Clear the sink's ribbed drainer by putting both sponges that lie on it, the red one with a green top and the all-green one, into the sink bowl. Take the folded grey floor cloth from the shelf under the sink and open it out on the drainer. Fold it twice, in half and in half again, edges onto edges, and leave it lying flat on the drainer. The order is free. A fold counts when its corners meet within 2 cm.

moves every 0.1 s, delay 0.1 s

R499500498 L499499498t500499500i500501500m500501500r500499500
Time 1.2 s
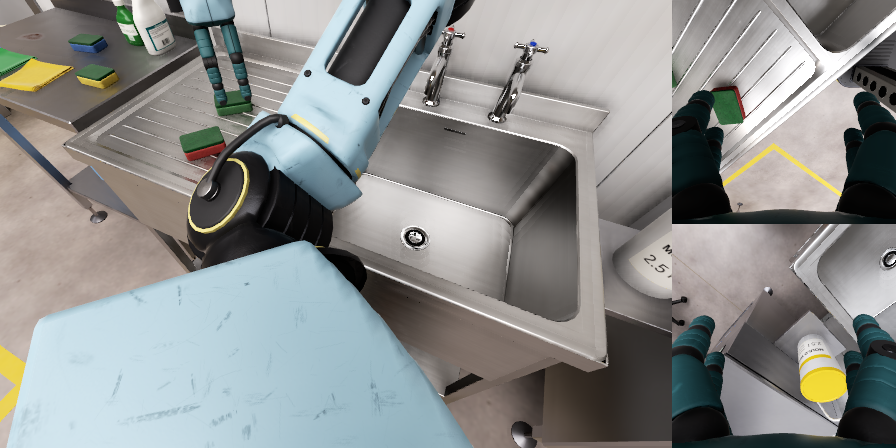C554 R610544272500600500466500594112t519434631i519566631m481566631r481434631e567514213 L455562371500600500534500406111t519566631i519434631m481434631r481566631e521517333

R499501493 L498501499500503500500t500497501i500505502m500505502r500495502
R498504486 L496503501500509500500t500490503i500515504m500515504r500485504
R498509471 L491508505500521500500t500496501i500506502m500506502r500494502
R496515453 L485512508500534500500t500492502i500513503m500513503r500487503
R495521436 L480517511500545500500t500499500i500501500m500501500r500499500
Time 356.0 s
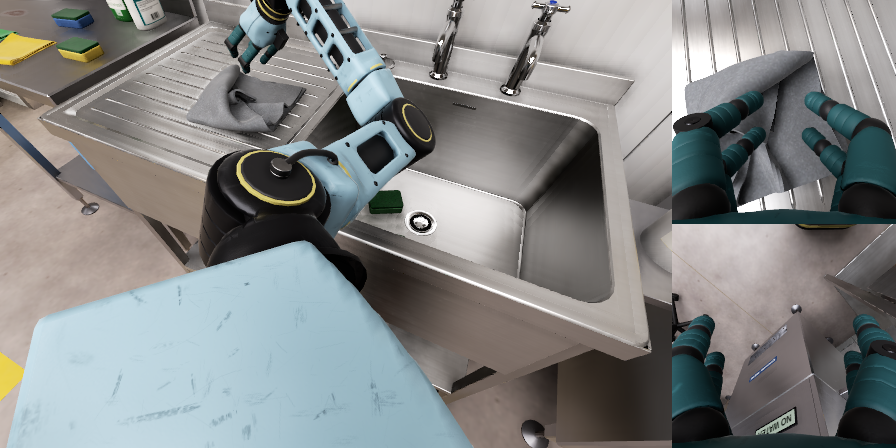C553 R605567204500600500466500594112t519434631i519566631m481566631r481434631e568517137 L453577416450576541564500577033t518525631i519475631m481475631r481525631e521573340

hold
hold
L499501498500501500500
L499500499
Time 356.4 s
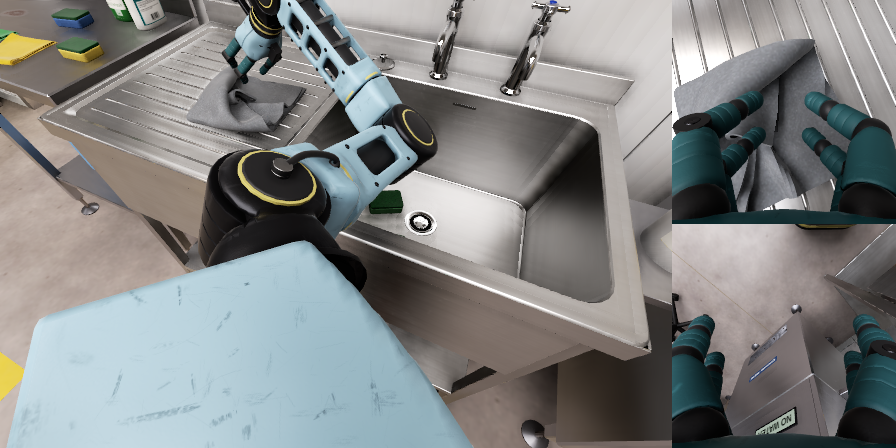C553 R605567204500600500466500594112t519434631i519566631m481566631r481434631e568517137 L452580415453577544568500573033t518525631i519475631m481475631r481525631e522573340

hold
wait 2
L497501499502500500500t500501500m500501500
L494504498504500500500t500497499i500505499m500506498r500495499
L490509498509500501500t500498500i500502500m500502500r500498500
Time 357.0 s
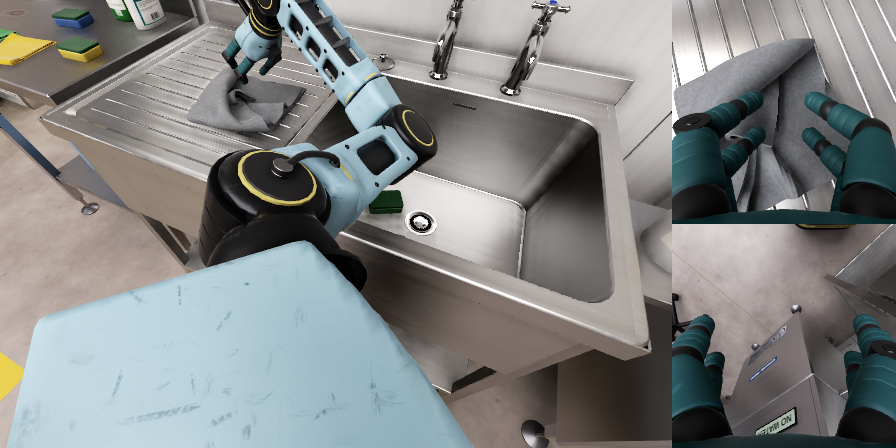C553 R605567204500600500466500594112t519434631i519566631m481566631r481434631e568517137 L452580415453576545568499573033t518525631i519475631m481475631r481525631e522574339

L486513497513499502500t500496500i500506499m500507499r500494499
L484517497514499502500t500501501i500499501m500499501r500501501
L485518497512499502500t500501501i500499501r500501501
L488517498
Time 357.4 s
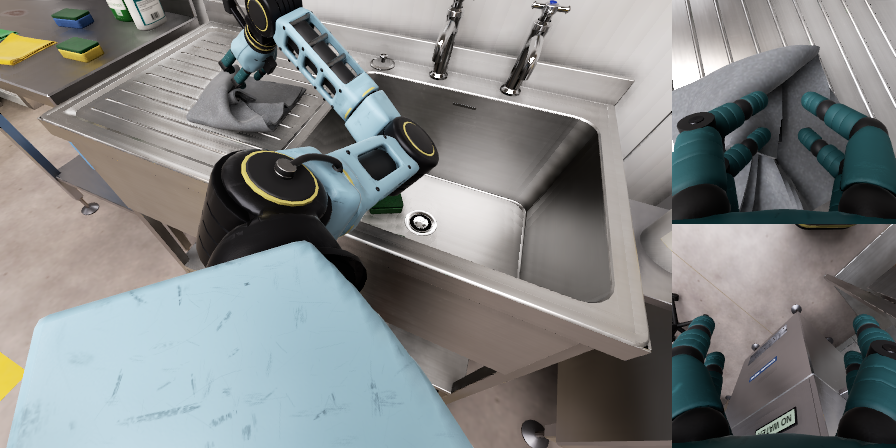C553 R605567204500600500466500594112t519434631i519566631m481566631r481434631e568517137 L448584415452569554568491573028t518523631i519479630m481479631r481522631e523579336

L492516499
L495512499
L497509499
L498505499m500499500
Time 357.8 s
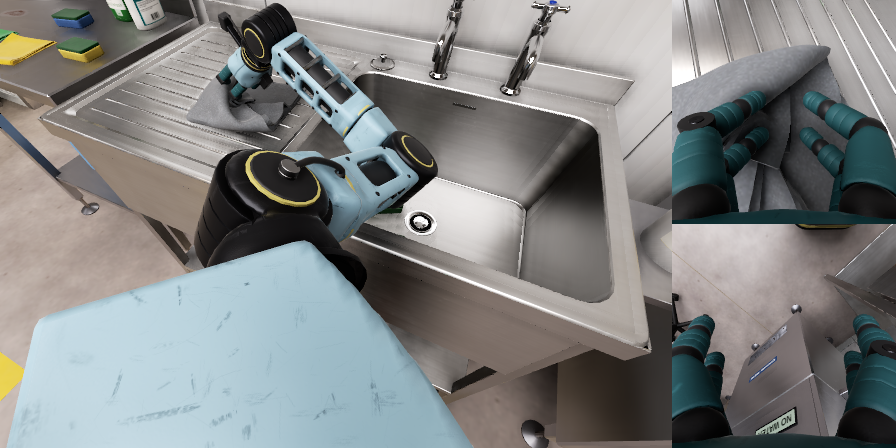C553 R605567204500600500466500594112t519434631i519566631m481566631r481434631e568517138 L446589415451567557568488572030t518524631i519477631m481478631r481523631e523582335

hold
Lm500498500
hold
hold
L499501500499500501500
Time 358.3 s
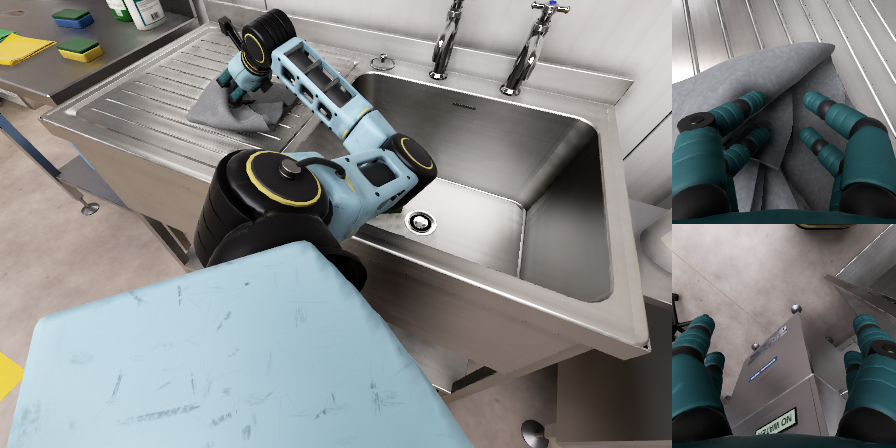C553 R605567205500600500466500594112t519434631i519566631m481566631r481434631e568517138 L446590415451567556568489572030t518524631i519477631m481478631r481523631e523582334

L500501501496500503500m500497501
L500502502492500506500
L501503503488500509500
L501504503485500511500
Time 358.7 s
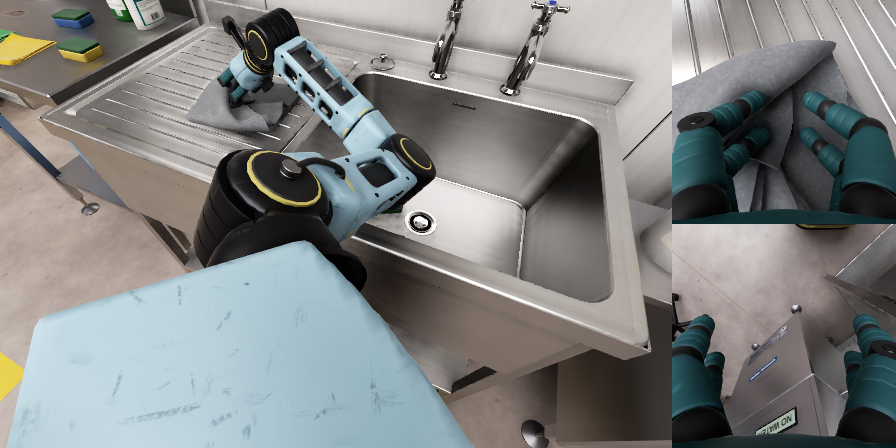C553 R605567204500600500466500594112t519434631i519566631m481566631r481434631e568517138 L446591415448568552568497573030t518523631i519477631m481477631r481523631e522582335

L502504503484500512500
L501504502486500510500m500497501
L501503502490500508500
hold
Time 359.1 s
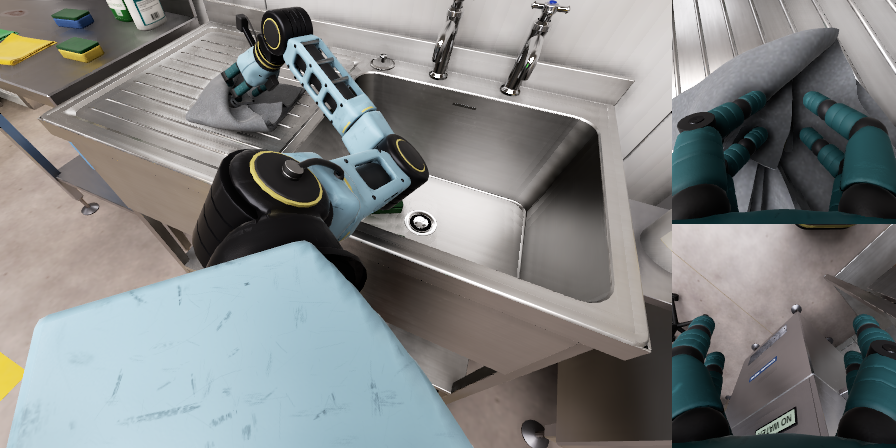C553 R605567204500600500466500594112t519434631i519566631m481566631r481434631e568517138 L446592416440568541568516572030t518523631i519477631m481476631r481523631e520583336

Lm500498500
hold
hold
L498500499t500495500i500505500m500504500r500495500
L498500498t500494500m500505500
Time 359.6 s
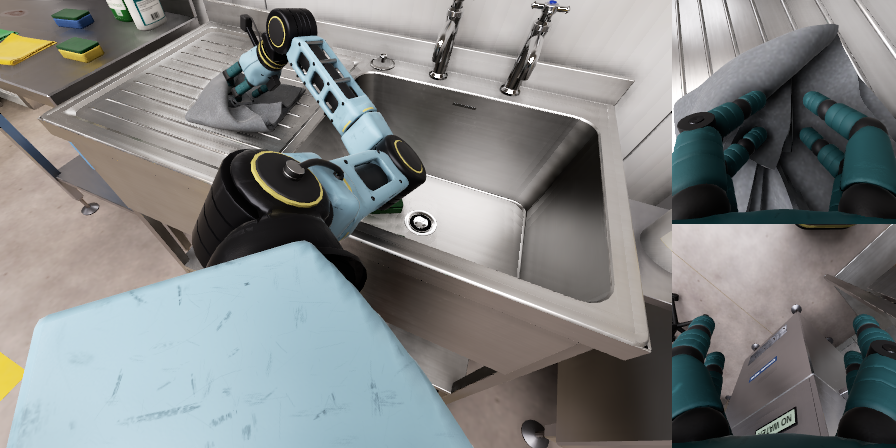C553 R605567204500600500466500594112t519434631i519566631m481566631r481434631e568517138 L446592416438568540567519572028t518522631i519478631m481477631r481522631e520584336

L497500497t500494500i500505500m500505500r500495500
L497500497t500494500i500505500m500505500r500495500
L497500497t500494500i500505500m500505500r500495500
L497499497t500494500i500505500m500505500r500494500
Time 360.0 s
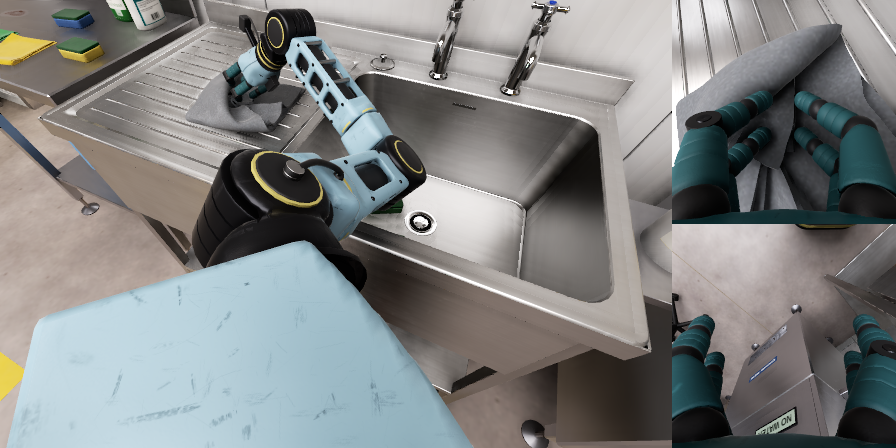C553 R605567204500600500466500594112t519434631i519566631m481566631r481434631e568517138 L446592416438568540567519571013t518514631i519484631m481482631r481516631e520584336

L497499497t500494500i500505500m500505500r500494500
L496500497t500494500i500505500m500506500r500494500
L496500497t500494500i500505500m500506500r500494500
L496500497t500494500i500505500m500506500r500494500
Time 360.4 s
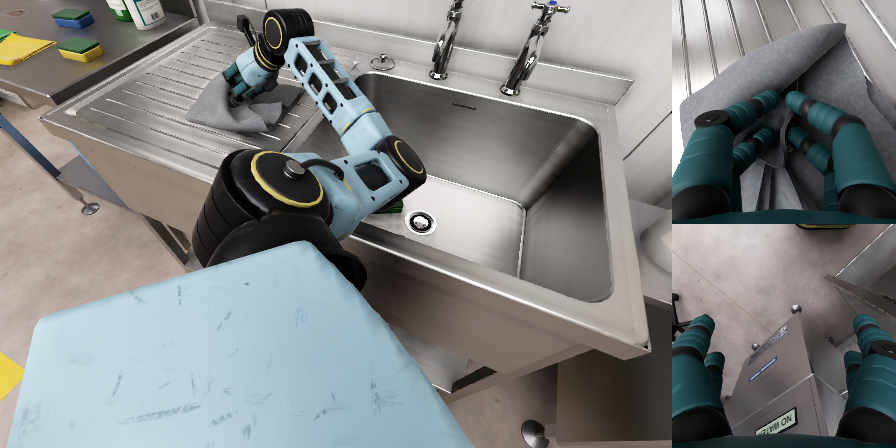C553 R605567204500600500466500594112t519434631i519566631m481566631r481434631e568517138 L445592415438568540567519572001t518507632i519490631m481486632r481510632e520584336

L497500497t500494500i500505500m500506500r500494500
L497500497t500495499i500506499m500507499r500493499
Li500507499m500507499r500492499
Lt500496499i500508499m500508499r500496499
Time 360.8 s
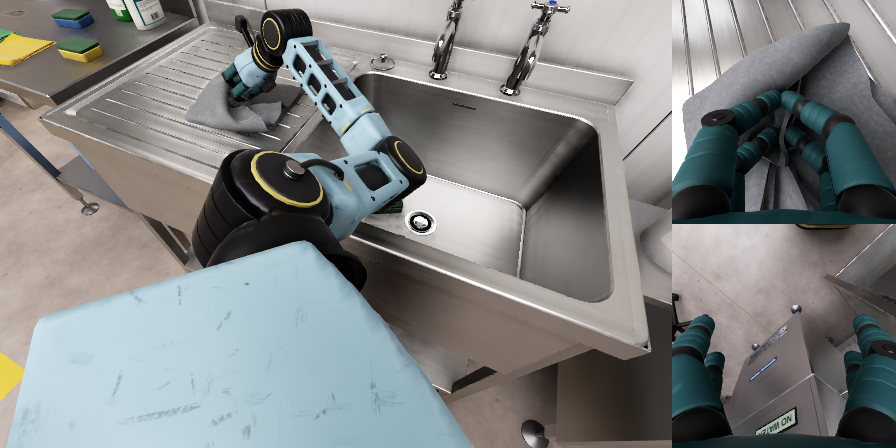C553 R605567204500600500466500594112t519434631i519566631m481566631r481434631e568517138 L444592414438568540567519571000t518504632i519491632m481489632r481508633e520584336

Li500508499m500503499r500496498
Lt500494498i500508497m500508497r500490496
Lt500489495i500514493m500515494r500483493
Lt500485492i500521488m500521489r500477488
Lt500483490i500523486m500524487r500475486
Lt500484491r500475486
hold
L500497501
L502494503
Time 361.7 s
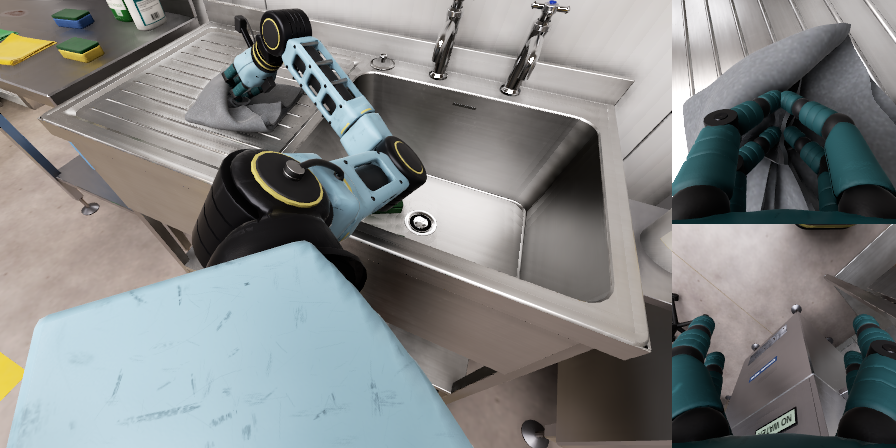C553 R605567204500600500466500594112t519434631i519566631m481566631r481434631e568517138 L444592414438568540567519571000t518502632i519492632m481491632r481507633e520584336

L503491505
L504490505
L503491504
hold
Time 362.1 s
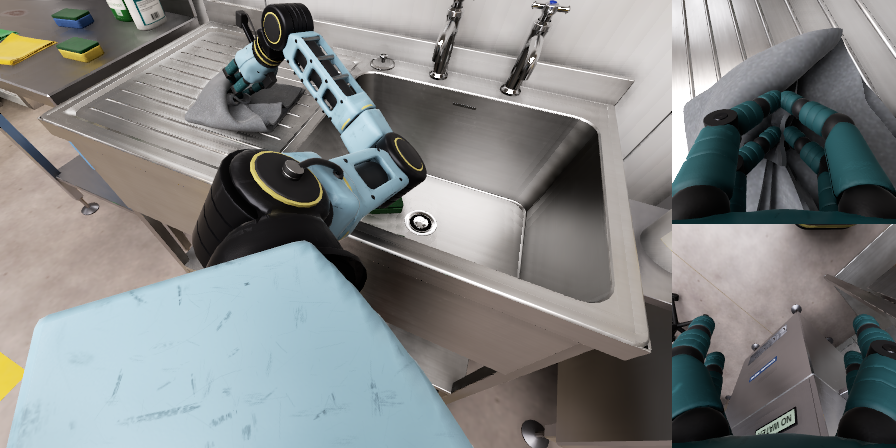C553 R605567204500600500466500594112t519434631i519566631m481566631r481434631e568517138 L446589416438568539567519572000t518502632i519492632m481491632r481507633e520582337

hold
hold
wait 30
L502499501500499500500
L505498504500498500500
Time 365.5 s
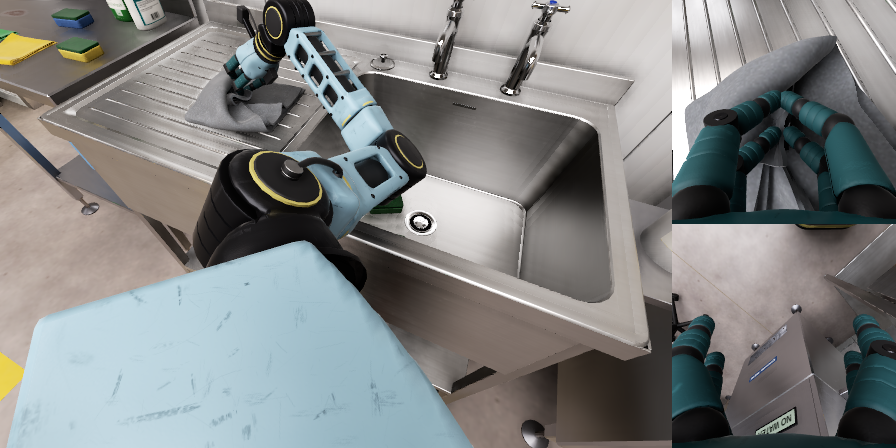C553 R605567204500600500466500594112t519434631i519566631m481566631r481434631e568517137 L446589416438568540567519572000t518502632i519492632m481491632r481507633e520582337

L510497507500496501500
L513496510500496501500
L513496510500495501500
L511496508
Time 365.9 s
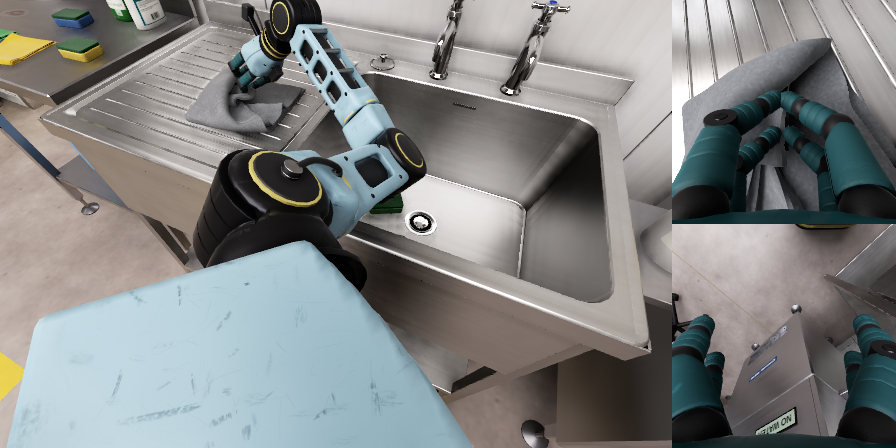C553 R605567204500600500466500594112t519434631i519566631m481566631r481434631e568517137 L449588418436568537564520574000t518502632i519492632m481491632r481507633e519581338

L507497505
L503498502501499500500
L501499500
hold
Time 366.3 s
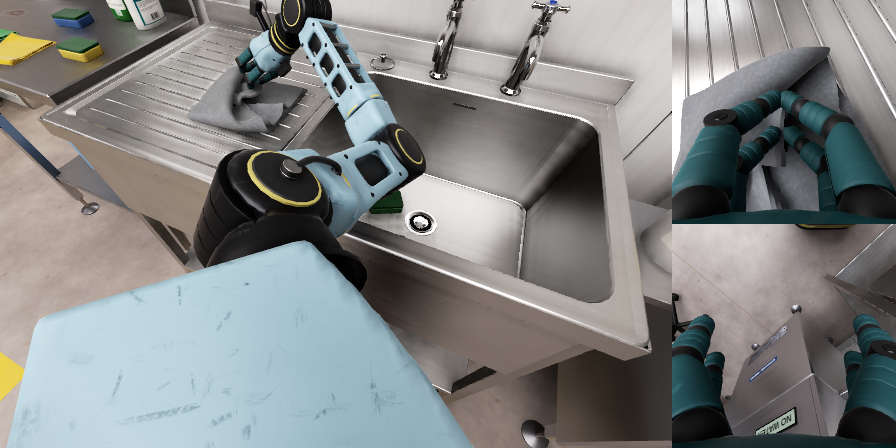C553 R605567204500600500466500594112t519434631i519566631m481566631r481434631e568517137 L451587420435567535562520576000t518502632i519492632m481491632r481507633e519580338

L500499499500500500500
hold
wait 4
L501499500500499500500
L504499502500498500500
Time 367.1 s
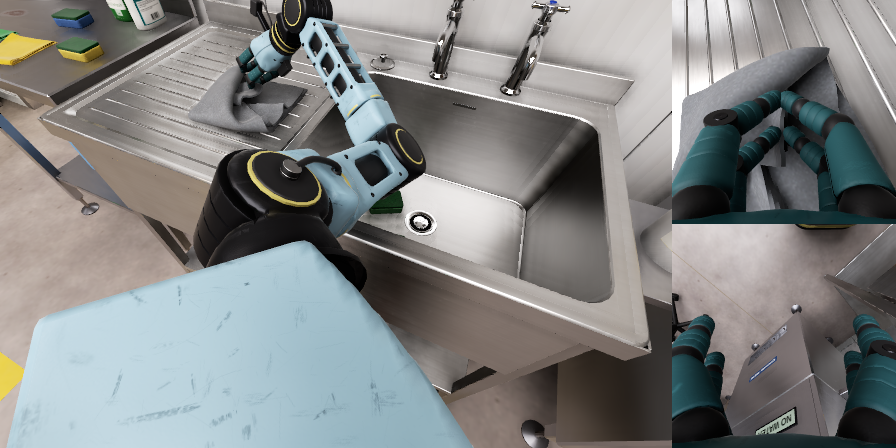C553 R605567204500600500466500594112t519434631i519566631m481566631r481434631e568517137 L452587420435567535562520576000t518502632i519492632m481491632r481507633e519580338

L509498505501495501500
L514497507501492501500e496499504
L518497510502490501500
L520498511501488501500
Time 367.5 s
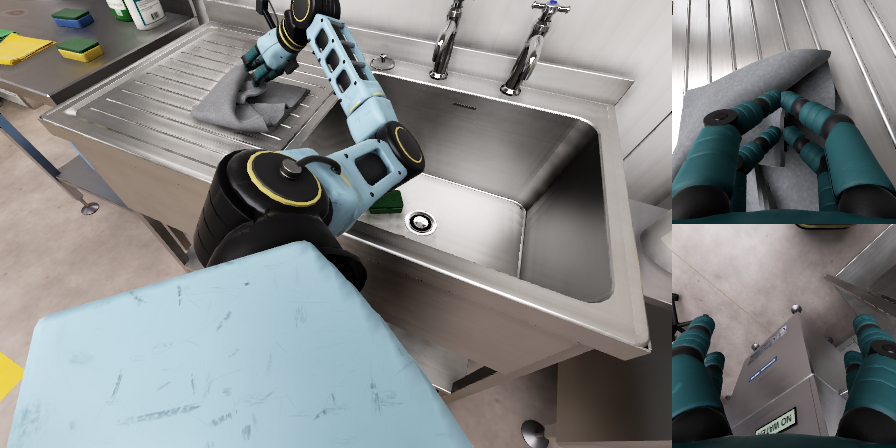C553 R605567204500600500466500594112t519434631i519566631m481566631r481434631e568517138 L455587422432566531556520580000t518502632i519492632m481491632r481506633e518579340

L521499512501488500500
L520500511500488499500
L518501510499489498500
L516501508499490498500
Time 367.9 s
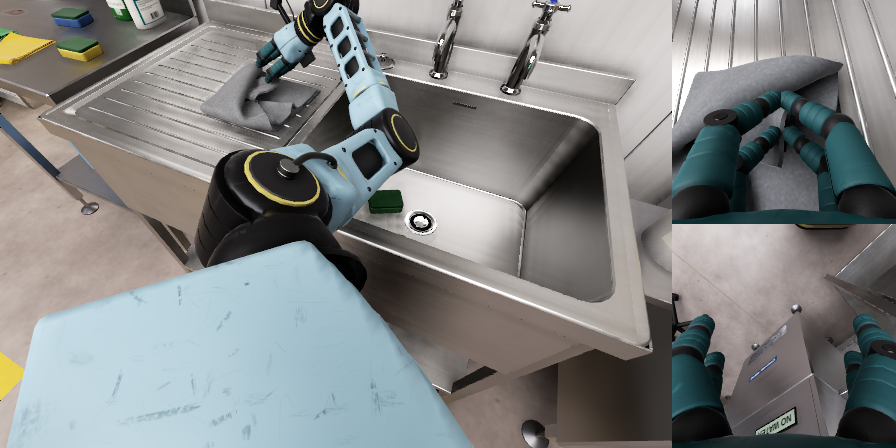C553 R605567204500600500466500594112t519434631i519566631m481566631r481434631e568517137 L462586426428566522545520587000t518502632i519492632m481490632r481506633e516574343

L512501506499493498500
L508501504500495499500
L504500502
hold
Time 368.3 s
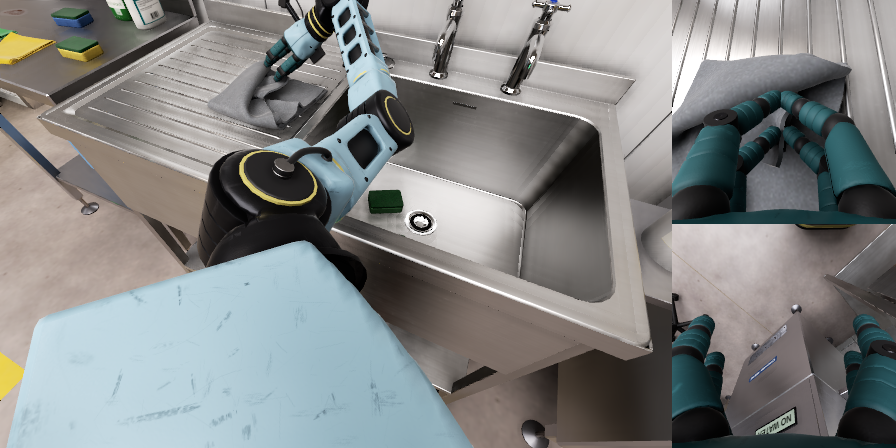C553 R607566207500600500465500594112t519434631i519566631m481566631r481434631e571516140 L465587429428567516538520590000t518502632i519492632m481490632r481506633e515570348

hold
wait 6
L499496498500500499500
L497493497501501498500
L495487496503502496500
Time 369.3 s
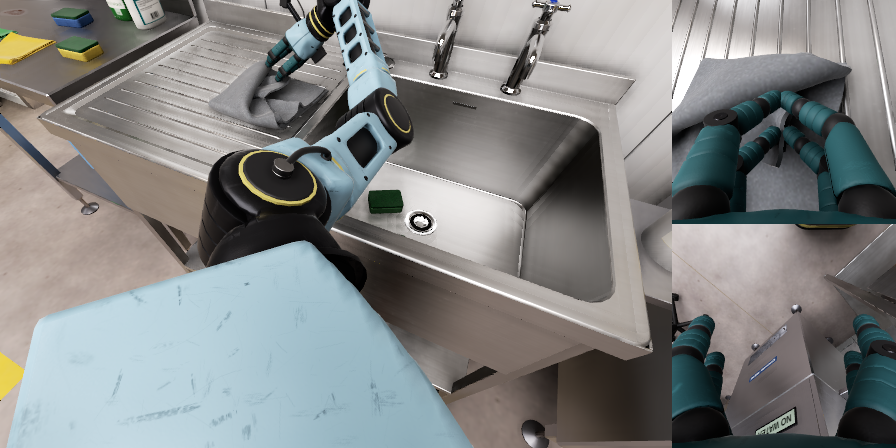C553 R608566207500600500465500594112t519434631i519566631m481566631r481434631e571516140 L465586430428568516538520590000t518502632i519492632m481490632r481506633e515570348

L493481495505504495500
L493476495506505493500
L493473495506505493500
L494473495506504493500
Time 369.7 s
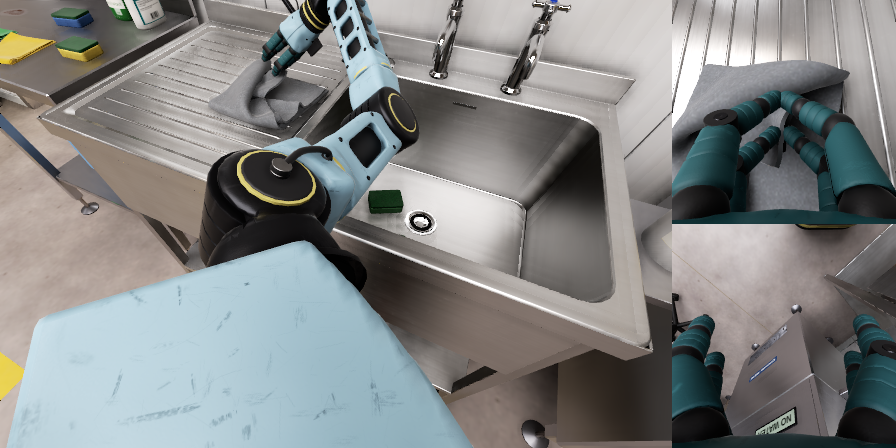C553 R608566207500600500465500594112t519434631i519566631m481566631r481434631e571516140 L464581429433571522543513589000t518502632i519492632m481491632r481506633e518568347

L496474496506504494500
L498476497506504495500
L499478497505503495500
L499482497504503496500
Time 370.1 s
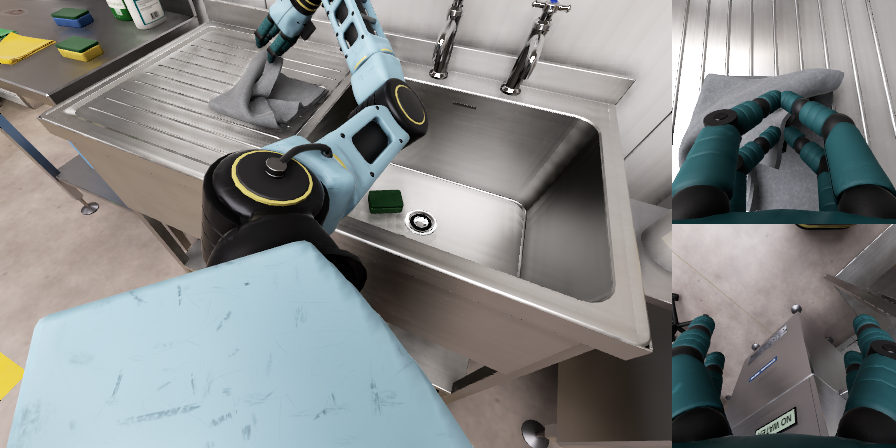C553 R605567204500600500466500594112t519434631i519566631m481566631r481434631e568517137 L463574426439574530549505587000t518502632i519492632m481491632r481506633e519565345

L499487498503502497500
L499492499
L499495499
hold
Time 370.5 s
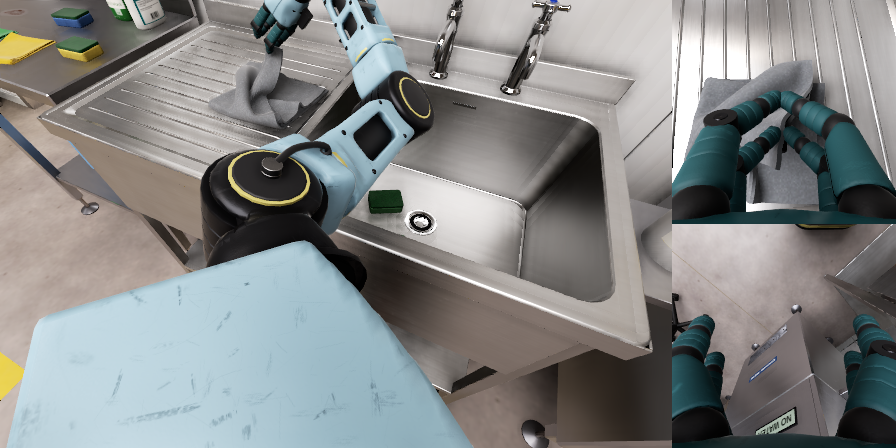C553 R605567204500600500466500594112t519434631i519566631m481566631r481434631e568517138 L463570426442575533551500586000t518502632i519492632m481491632r481506633e519564345

hold
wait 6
L502500499500499500500
L505501499501498500500
L511504499501497500500
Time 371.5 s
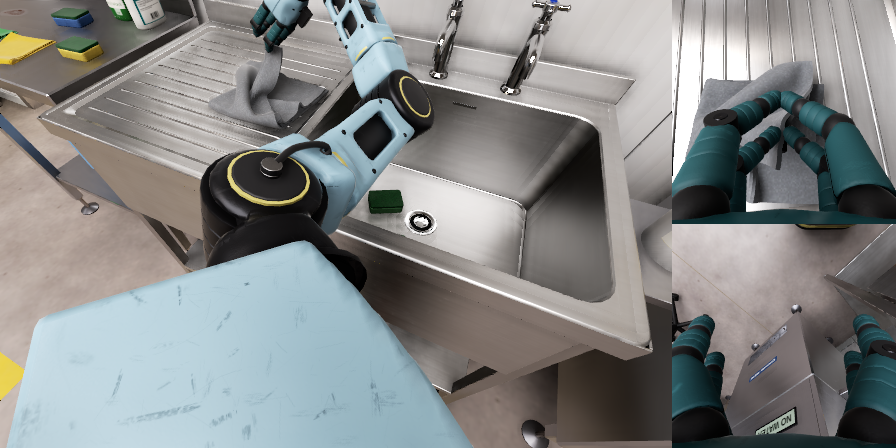C553 R605567204500600500466500594112t519434631i519566631m481566631r481434631e568517137 L463570426442575533550500586000t518502632i519492632m481491632r481506633e519564345

L517505500501496500500
L521506500500495500500
L522507500500495500500
L518506500500495500500
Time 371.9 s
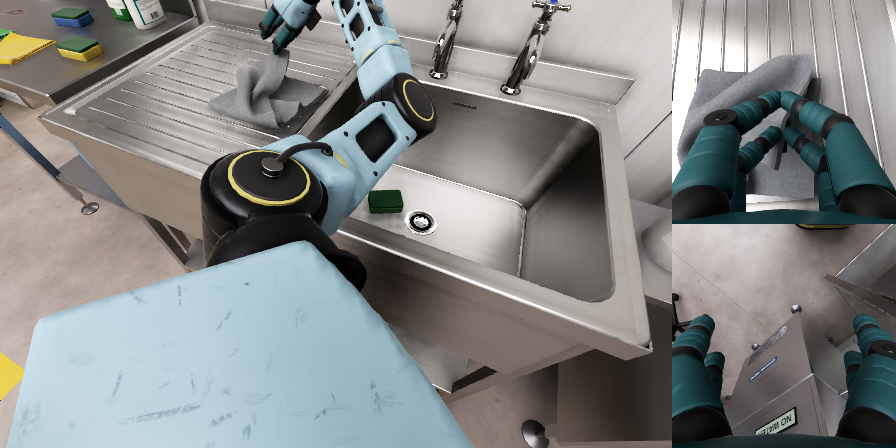C553 R605567204500600500466500594112t519434631i519566631m481566631r481434631e568517137 L468571427441574531546500589000t518502632i519492632m481491632r481506633e521564344

L513504500
L507502499
hold
hold
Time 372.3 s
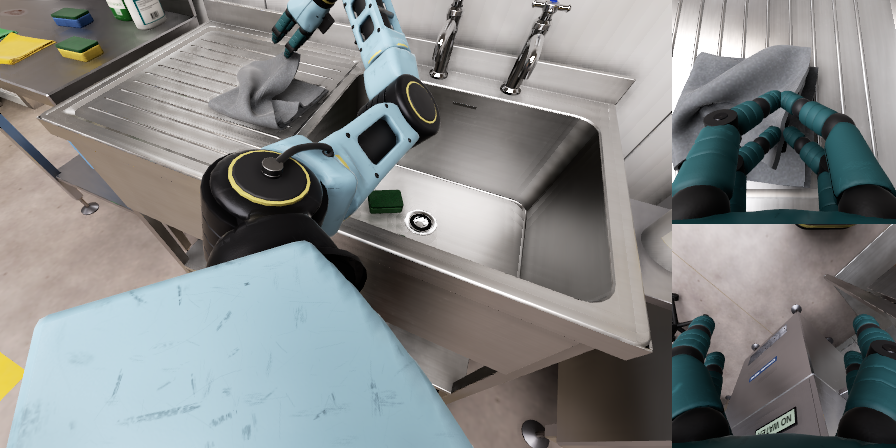C553 R607566207500600500465500594112t519434631i519566631m481566631r481434631e571516140 L473573428439574529542500591000t518502632i519492632m481491632r481506633e522564345

L500499499
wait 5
L499499499500499500500
hold
L503501499500498500500
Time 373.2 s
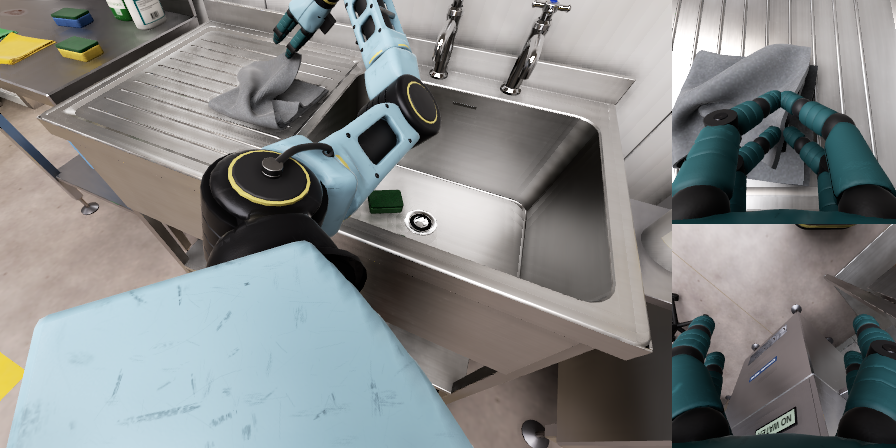C553 R607566207500600500465500594112t519434631i519566631m481566631r481434631e571516140 L473573428439574528542500591000t518502632i519492632m481491632r481506633e522564345

L507504499500497500500
L514507500500496499500
L519510500500494499500
L519510501500494499500
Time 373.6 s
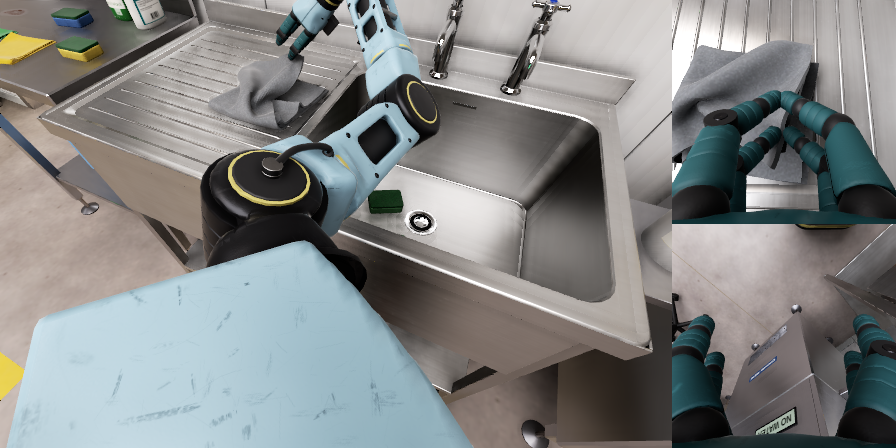C553 R605567204500600500466500594112t519434631i519566631m481566631r481434631e568517137 L475575427439574527540500592000t518502632i519492632m481491632r481506633e521564343

L517508500500494500500
L510505500
L505502499
hold
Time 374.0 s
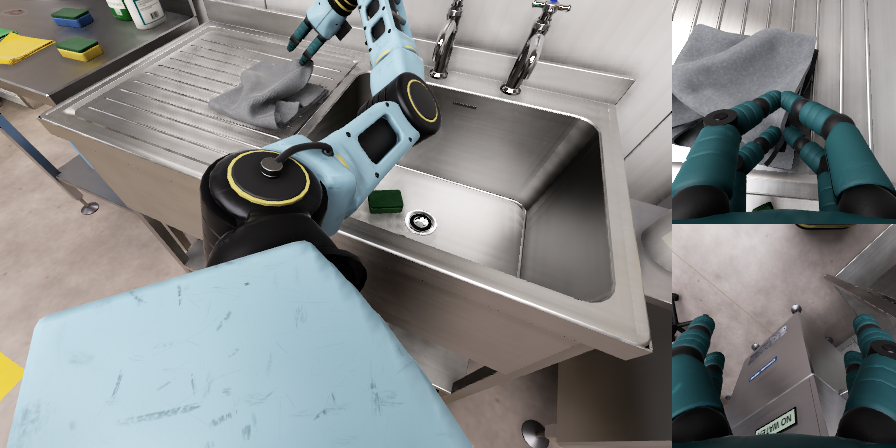C553 R607566207500600500465500594112t519434631i519566631m481566631r481434631e571516140 L480577429437574522534500594000t518502632i519492632m481491632r481506633e522563345

hold
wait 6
L502501500
L504503501498499501500
L507507503496499502500
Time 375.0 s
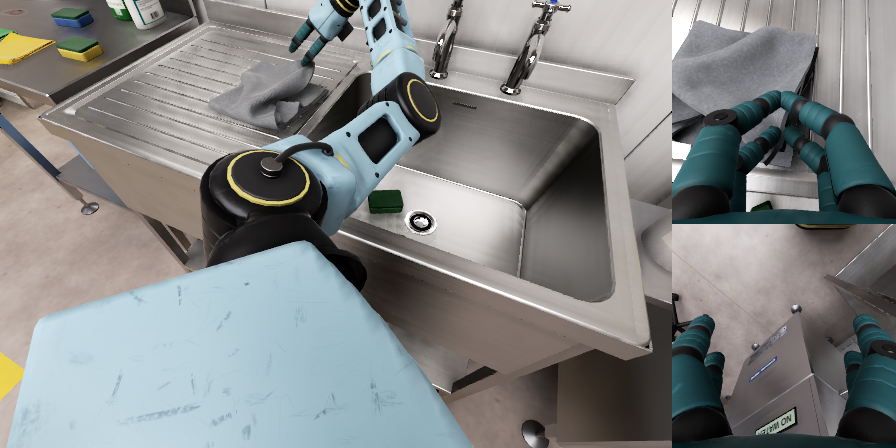C553 R607566207500600500465500594112t519434631i519566631m481566631r481434631e571516140 L481577429437574522533500594000t518502632i519492632m481491632r481506633e522563346

L510511505494498503500
L509515505493498503500
L507517504492498503500
L504516502493499502500
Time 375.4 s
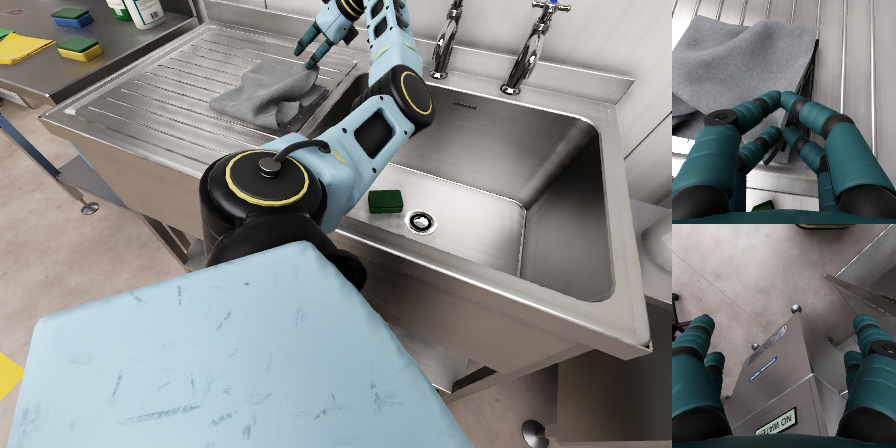C553 R605567204500600500466500594112t519434631i519566631m481566631r481434631e568517137 L484581429434573516532507594000t518502632i519492632m481491632r481506633e517561346

L502512501495499502500
L501507500
hold
hold
